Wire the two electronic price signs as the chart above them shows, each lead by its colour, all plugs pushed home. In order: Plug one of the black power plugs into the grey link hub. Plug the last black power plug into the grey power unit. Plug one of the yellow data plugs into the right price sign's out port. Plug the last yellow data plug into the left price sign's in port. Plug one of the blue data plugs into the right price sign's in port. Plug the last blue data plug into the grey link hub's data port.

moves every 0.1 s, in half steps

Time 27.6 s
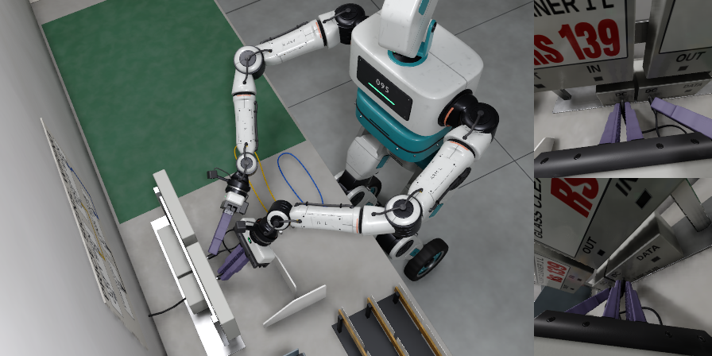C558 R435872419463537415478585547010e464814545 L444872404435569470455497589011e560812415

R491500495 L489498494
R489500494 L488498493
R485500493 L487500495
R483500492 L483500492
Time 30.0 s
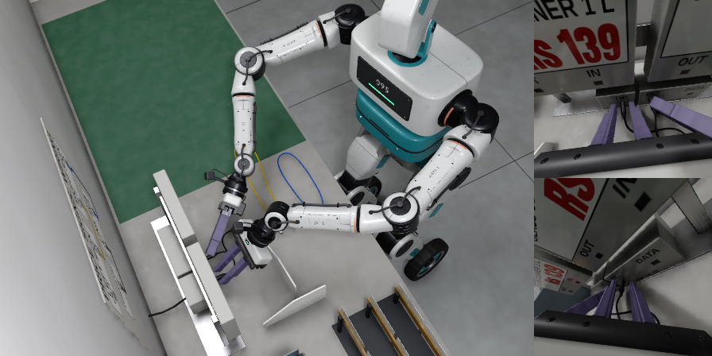C558 R434873418463538415478585548028e464814544 L443872404434569470456497590029e558812416

R518482539 L539458518501500498500
R525474555500498503500 L552438521503498500500
R531474557500496503500 L558430523508494499508
R533480546502490507500e490472548 L558424517517486498500
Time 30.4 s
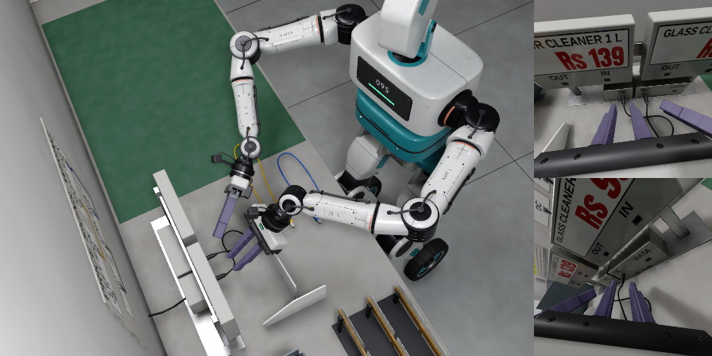C558 R440867430464537415476585547028e461810556 L455858409435570470452493588029e567805408

R531486532506482512500e494474533 L554424512524480496500
R526490518508476516500 L551432509526478495500
R525498510506476518500 L548446510529476495500
R523498506506476518500 L547464508529476495500
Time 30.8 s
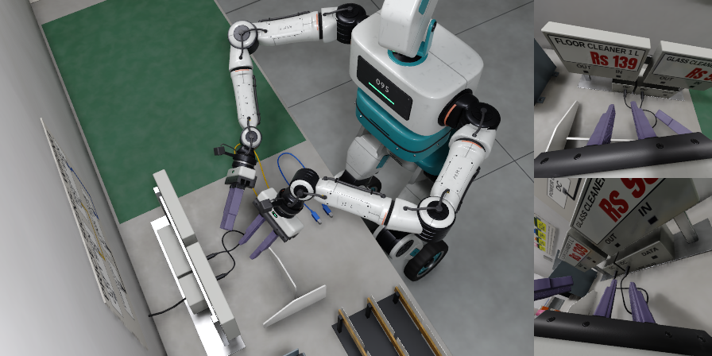C558 R446866434474538411457578546028e460806562 L465844412442577475438478575037e573798404

R523500506508476516500 L546478506529476495500
R523500506508476516500 L543488506528476497500
R523500506506476518500 L541492506528476497500
R522498504505476516500 L541496506529476495500
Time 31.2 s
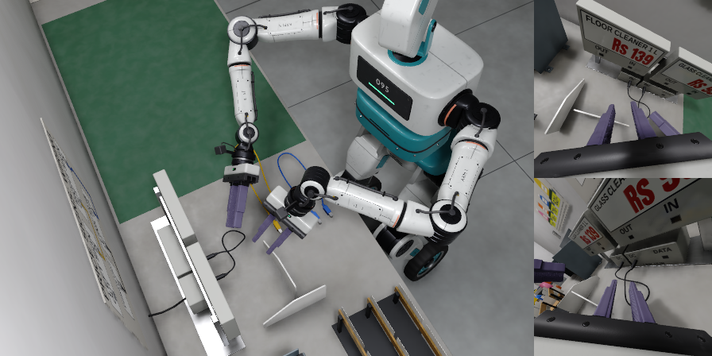C558 R450866435484540410441570541028e460804565 L473841413447583481426466559037e579797402

R521500506506476515500 L541494506529478495500
R521500506508476516500 L539494505526478495500
R522498507508476516500 L538496507526476495500
R521500506506476518500 L535496507528476497500
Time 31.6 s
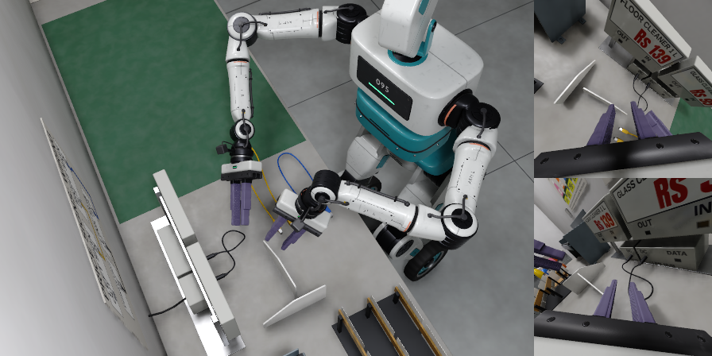C558 R455865437497544410425558531028e460801566 L483839415453588492416457533037e584798399

R521500506506478518500 L536496505528478497500
R521498506506478515500 L537494508528478497500e530498491
R521498506508476516500 L537494508528476497500
R519500508506476518500 L535494507526476495500
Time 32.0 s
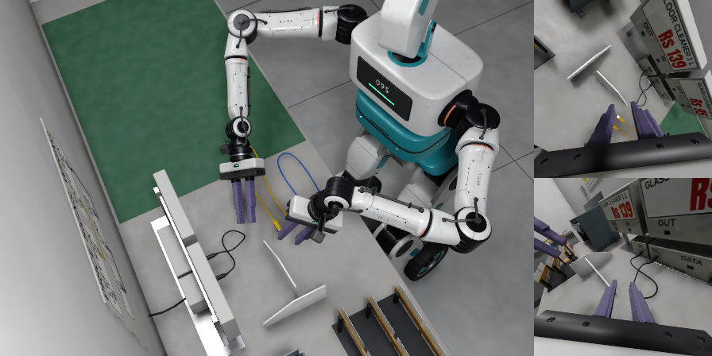C558 R460865439507548413413546519028e460799566 L490837417455589502411455507037e591798397

R521500506506476518500 L533494506528478494500
R522502507508476516500 L533494506529478495500
R522500507508476516500 L533494506528476497500
R519500508506478515500 L533494506528476497500
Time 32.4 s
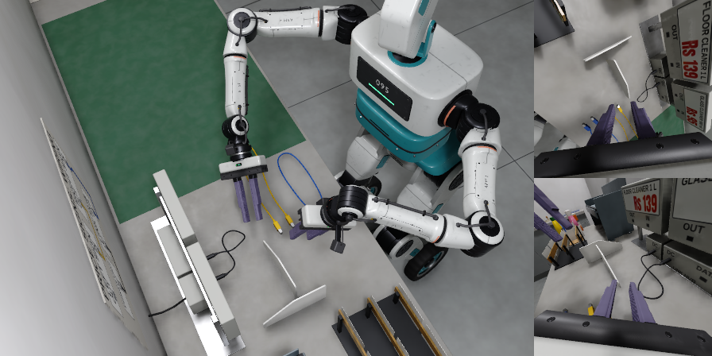C558 R464865441516554417406533504028e460797565 L497835418456589514411459481037e598800396

R519502508506476515500 L534494509528478497500
R519502508506476518500 L534492509528478497500
R519500508506476518500 L535492507528478497500
R521500509508476516500 L535492507528476497500
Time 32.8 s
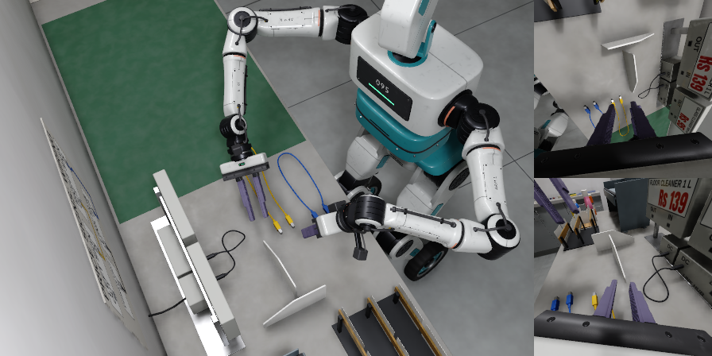C558 R468865442523561424403521488028e460795564 L505833419454586525416467458037e607802395

R521500509508478516500 L533492506528476497500
R521500509506478518500 L533492506528478497500
R520500510506476518500 L536492505528478497500
R520502510508476516500 L536492505526478495500
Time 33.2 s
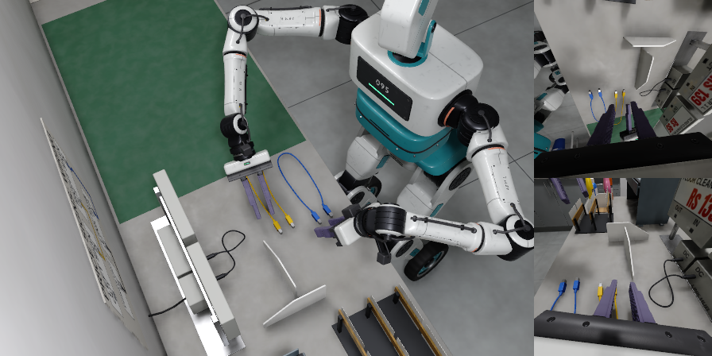C558 R472866445527568432405509471028e461791561 L512830420451580534425480437037e617804395

R519500508506478515500 L536492505526478495500
R517502508506480515500 L535492507525478497500
R517502508506482512500 L533490506525480497500
R513500505504486511500 L528492504520486498500
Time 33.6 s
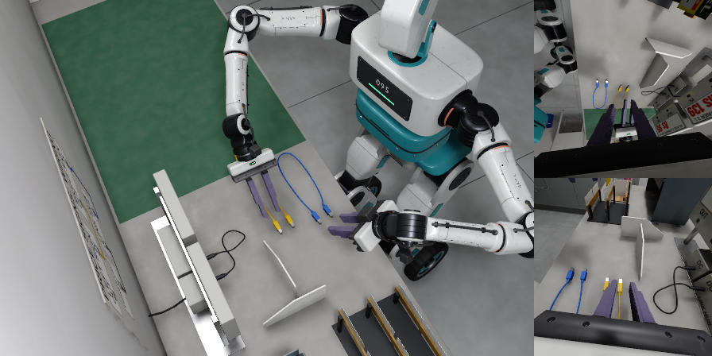C558 R476866446529573439410500457028e461788558 L520828420447575540436496423037e629805397

R509498505504488508500 L520494503514490498500
R505500504 L510498503508494499500
hold
L500500500
hold
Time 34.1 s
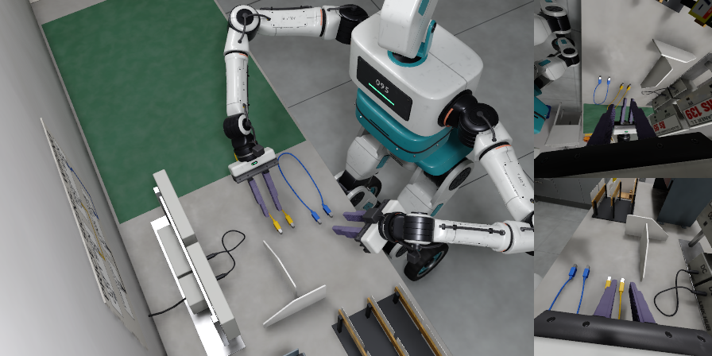C558 R477865447530575441411499454028e462787557 L521828421446573542439500421037e633805398

R501504498
R505522494
R506542489
R507550488498502499500
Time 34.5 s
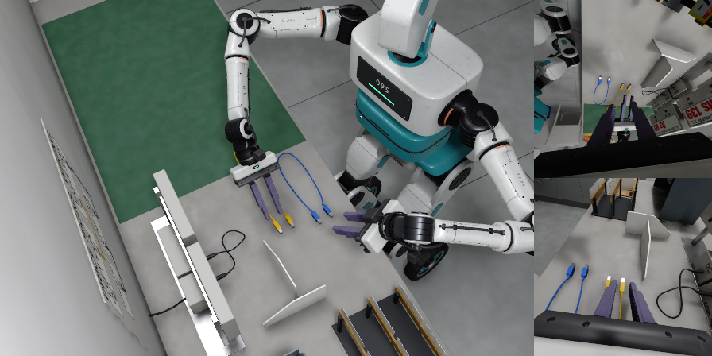C558 R478870445530575441411499454028e462790555 L522828421446573542439500421037e633805398

R507548488
R506538489
R505526491
R501514496
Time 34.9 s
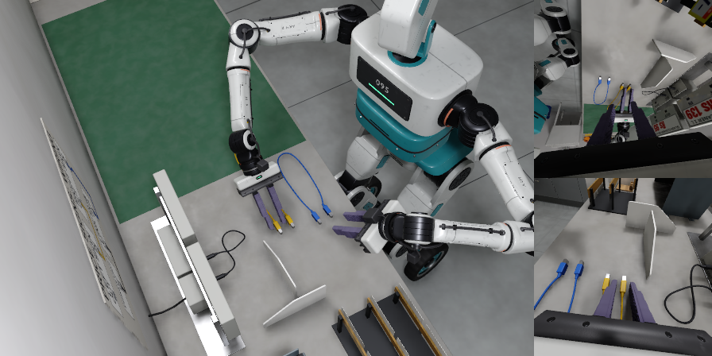C558 R479879443530574440411499454028e461796552 L521828421446573542439500421037e633805398

hold
hold
R500500500500500500472
hold
hold
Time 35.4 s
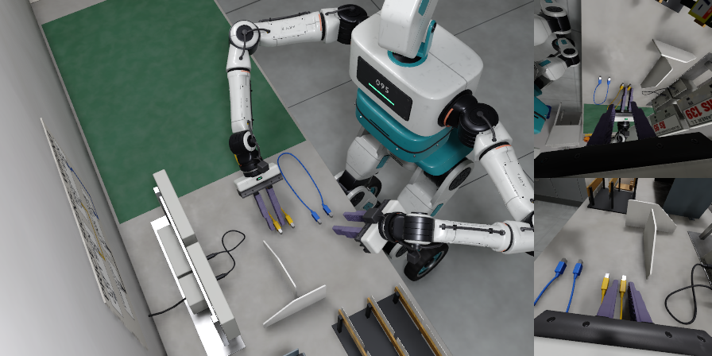C558 R479880443530574440411499454013e461796552 L521828421446573542439500421037e633805398

hold
hold
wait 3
R500470500499504504500
R500438500497506508500e508430509
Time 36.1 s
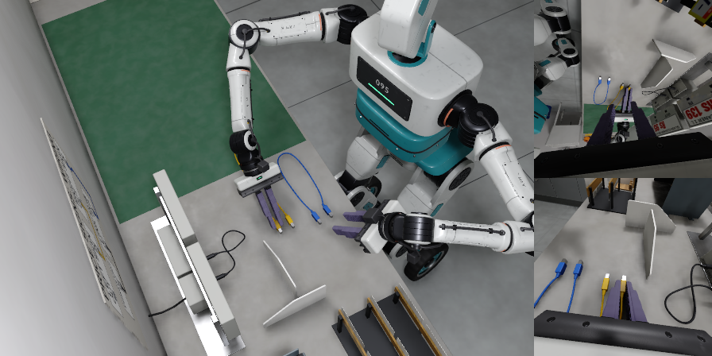C558 R479877443528574440410498456011e462793552 L521828421446573542439500421037e633805398

R502416501496508512500e515412509
R504406501496510512500e523404513
R504400498496514512500
R505396494493518512500
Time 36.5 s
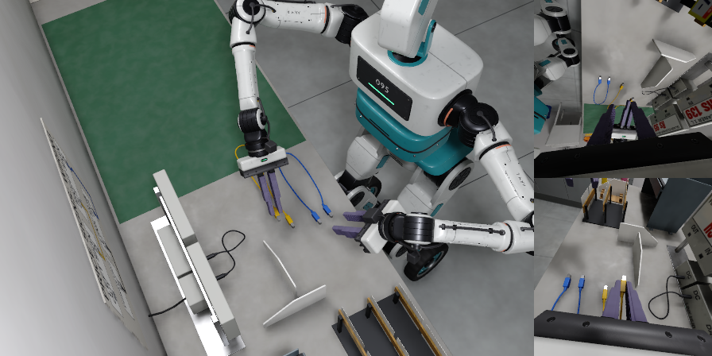C558 R479856443516574435408488464011e467771554 L521828421446573542439500421037e633805398

R506394495492520514500
R504394498491520515500
R502396497492522514500
R501394496492522514500
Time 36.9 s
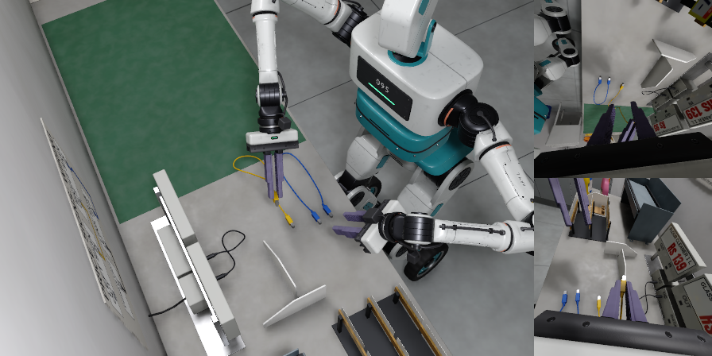C558 R480833442497570428405476480011e486745555 L521828421446573542439500421037e633805398

R501394496490522513500
R504392495487524513500
R505392497486526512500e626442507
R505394497484528510500e609460514
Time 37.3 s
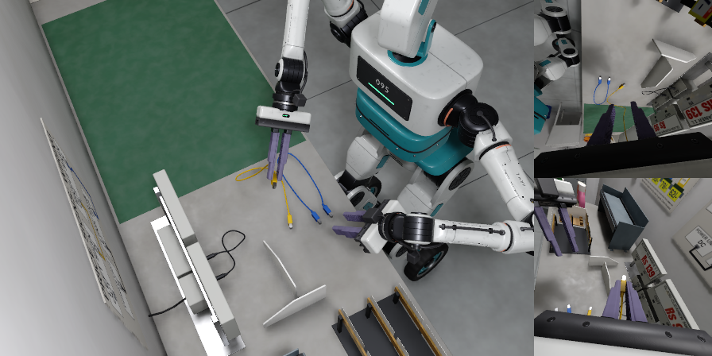C558 R481808441477562425406466501011e512729557 L522828421446573542439500421037e633805398

R504412498487524507500e561480520
R502428497488520506500e513494525
R501430496485520506500e490500525
R501416496482524506500e490502523
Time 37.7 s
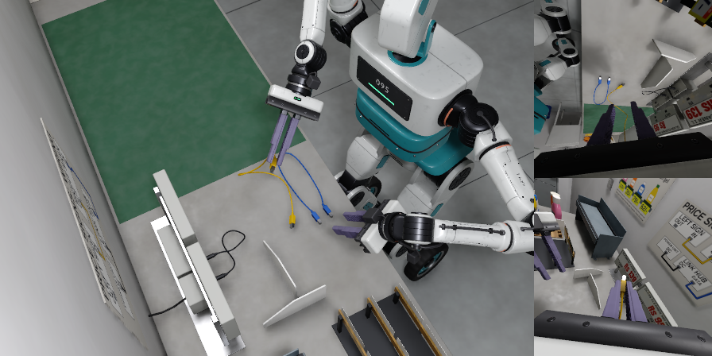C558 R481790441461552424410461520011e518727562 L521828421446573542439500421037e633805398

R502404497479528507500e496500515
R504398498478528506500e499500507 L495502503
R502394497476528504500e497500498 L488508509
R502392497476528504500e491504488 L485512513
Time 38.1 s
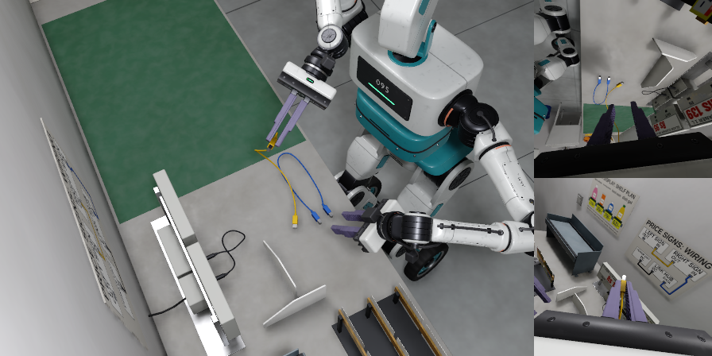C558 R482771441445540426417463542011e517727564 L521828421446573542439500421037e632805397

R502392497476526504500e489504479 L483512515
R504392498478526503500e488506473 L481512515
R501392498476524502500e489506466 L481514515
R500392500474524500500e491508460 L479518517
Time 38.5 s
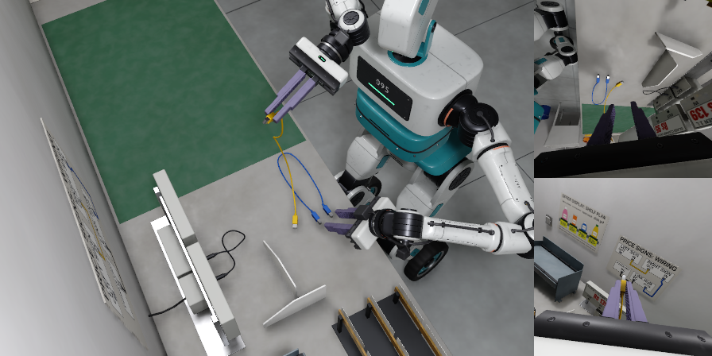C558 R483743441429525435430472566011e514729558 L516831425446573542439500421037e628806397

R500394500474522500500e494510452 L475518519
R501406498479518501500e496512454 L476516517e480500497
R501420498486514502500e499510456 L478516518
R501432498490508503500e503508464 L479514517
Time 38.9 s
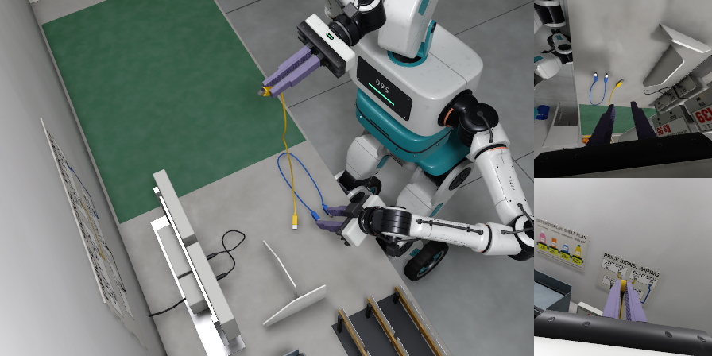C558 R483724441420517442439483578011e514731548 L511835428446573542439500421037e624807396

R501442498493504502500e510504475 L481514515
R500448500496504502500 L482514514
R503448500 L485512513
R504446498 L486510512
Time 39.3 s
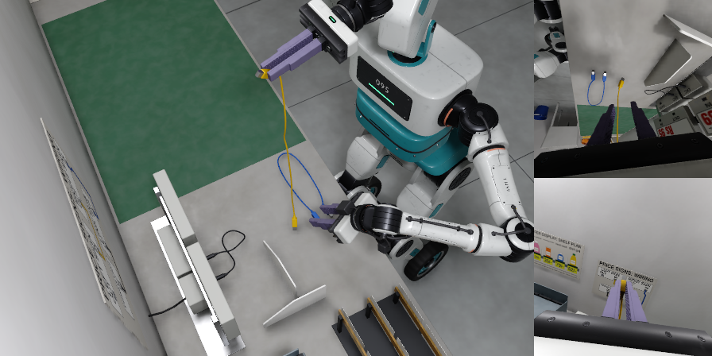C558 R483710441418514445443486581011e517731543 L507838432446573542439500421037e620808395

R501448498 L487510510
R500450500 L488508509
R500454500 L489506507
R502470501 L495504503
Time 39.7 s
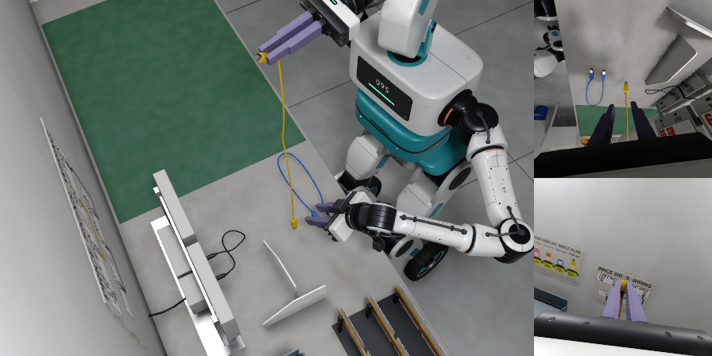C558 R483699441418514445443486581011e523732537 L504840434446573542439500421037e617809395

L499502502
hold
hold
R500500500498500499500
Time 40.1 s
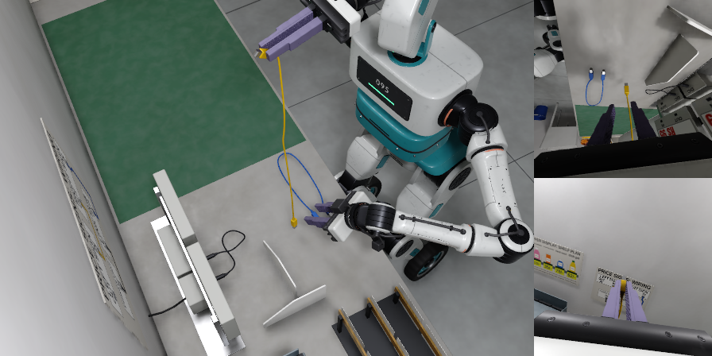C558 R484698441418513444443486581011e524732537 L504840434446573542439500421037e617809395

R500500500
hold
hold
hold
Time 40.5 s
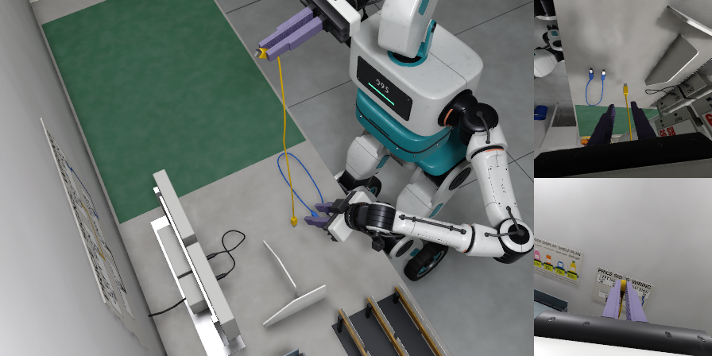C558 R484698441418513444443487581011e523732537 L504840434446573542439500421037e617809395

hold
hold
hold
hold
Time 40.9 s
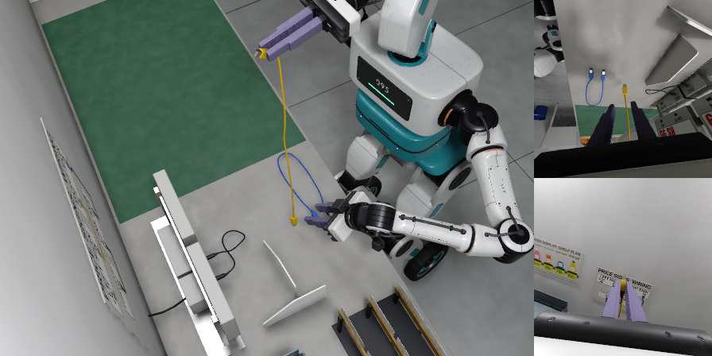C558 R484698441418513444443487581011e523732537 L504840434446573542439500421037e617809395

hold
hold
hold
hold
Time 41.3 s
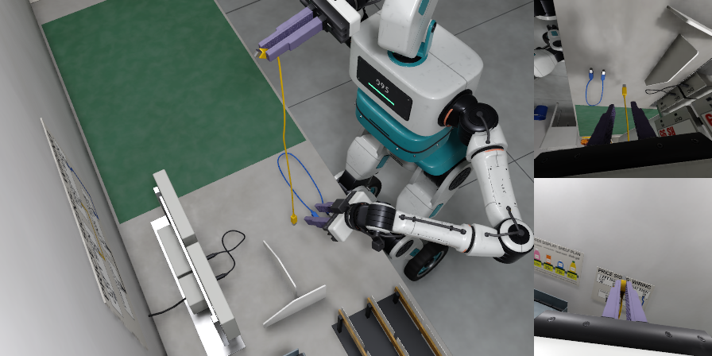C558 R484698441418513444443487581011e523732537 L504840434446573542439500421037e617809395

hold
hold
hold
hold
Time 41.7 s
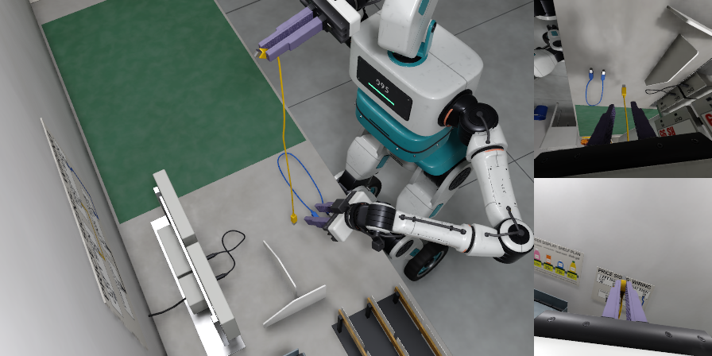C558 R484698441418513444443487581011e523732537 L504840434446573542439500421037e617809395

hold
hold
hold
hold
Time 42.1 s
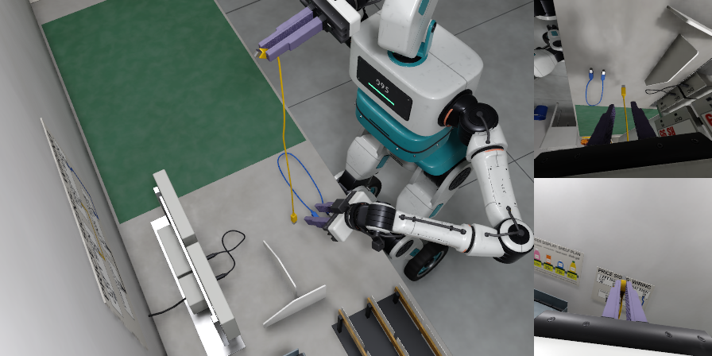C558 R484698441418513444443487581011e523732537 L504840434446573542439500421037e617809395

hold
hold
hold
L491516505494502495500
L480532512486506492500
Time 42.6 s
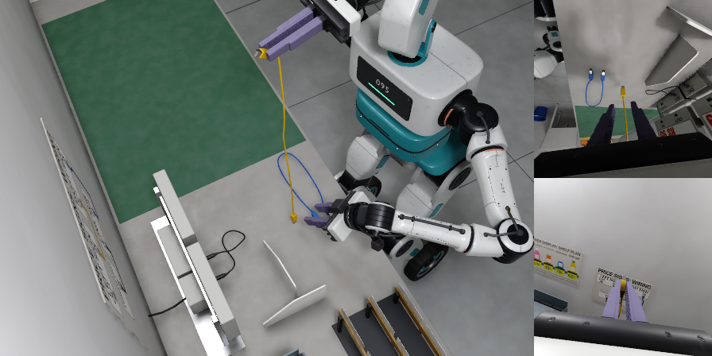C558 R484698441418513444443487581011e523732537 L504841434446573541439499421037e615809395

L475544516483510489500
L474550517481510488500
L474548517481508488500
L475544516481508488500
